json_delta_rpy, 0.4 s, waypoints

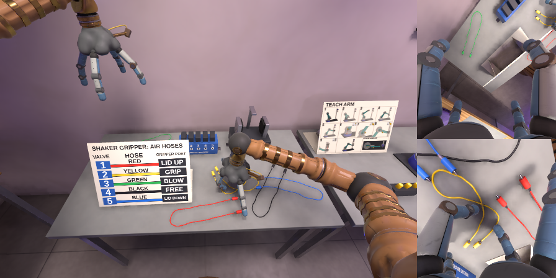R 562 -133 44, 0 0 -100, -21 98 0, 54, tips 0 -36 179, 146 0 157, 0 38 180, -145 0 158. L 765 336 477, 0 0 -100, 0 -100 0, 195, tips 0 110 179, 110 0 179, 0 -110 179, -110 0 179. Base. Camera 120 -2 782, 72 -3 -70, -4 -100 0

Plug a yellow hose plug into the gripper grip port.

{"right": {"position": {"x": 35.9, "y": 31.5, "z": 18.7}, "rotation": {"roll": 0.0, "pitch": -0.1, "yaw": 2.1}, "grip": 0.25, "thumb": {"thumb_x": 0.0, "thumb_y": 1.3, "thumb_z": -0.1}, "index": {"index_x": -0.6, "index_y": 0.0, "index_z": 0.3}, "middle": {"middle_x": 0.0, "middle_y": -2.3, "middle_z": -1.0}, "ring": {"ring_x": -0.3, "ring_y": 0.0, "ring_z": -0.3}}, "left": {"position": {"x": 0.3, "y": -0.1, "z": -0.4}}, "base": {"forward": 0.1, "left": 0.1, "turn_left": 0.0}}
